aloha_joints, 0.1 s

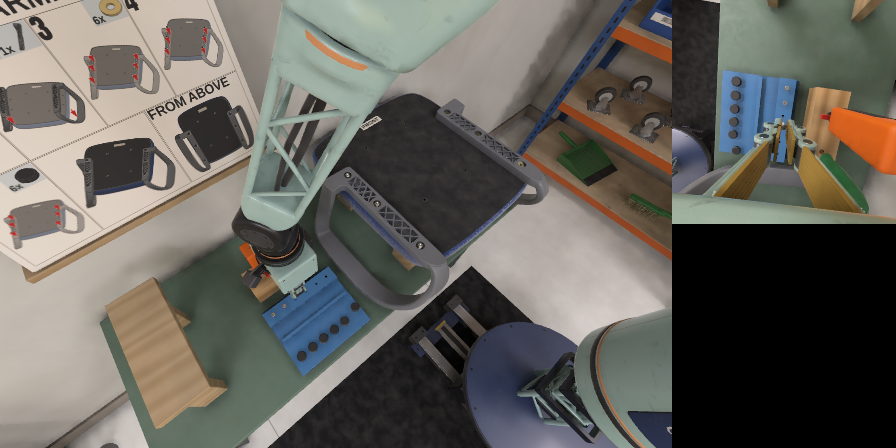R joints 56 58 100 -1 21 125, 473 -670 111, 1 -2 -100, -1 -100 2, 9. Torso joints 155. Base. Camera 544 -409 841, -31 -39 -87, -78 63 -1
[0.985, 1.014, 1.739, -0.009, 0.367, 2.174, 0.05, 0.155, 0.000, 0.000, 0.000]

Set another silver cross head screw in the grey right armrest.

[1.021, 0.954, 1.774, -0.001, 0.403, 2.131, 0.00, 0.155, 0.000, 0.000, 0.000]
